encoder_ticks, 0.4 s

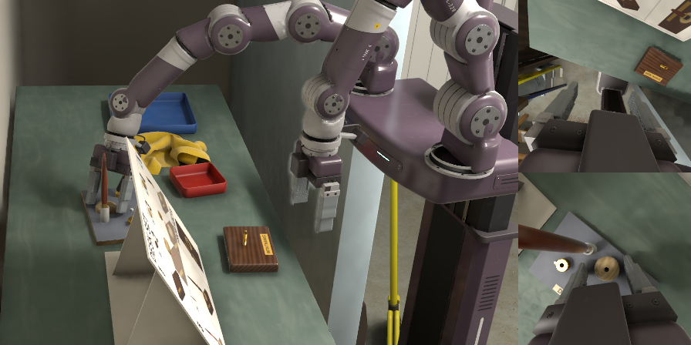R joints 15 74 14 49 38 36 -89, 630 -255 881, 28 30 -91, 71 -71 -1, 68. L joints -3 16 11 129 0 24 3, 352 172 1068, 0 0 -100, 0 -100 0, 94. Torso joints 825. Base. Camera 1005 1367 1847, -37 -81 -46, -92 37 8
2215,2890,2211,2606,2477,2461,1032,68,2011,2233,2176,3511,2046,2320,2086,94,825,0,0,2048

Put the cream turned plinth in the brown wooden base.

2215,2894,2209,2603,2474,2463,1036,35,2011,2233,2176,3510,2046,2320,2087,94,825,0,0,2048
